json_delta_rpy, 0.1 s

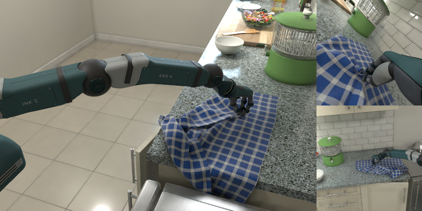R 611 -638 931, 14 -16 -98, 63 -75 21, 0, tips 16 38 124, 21 50 125, 5 48 125. Camera -310 -640 1523, 79 27 -55, 33 -94 1

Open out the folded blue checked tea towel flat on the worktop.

{}
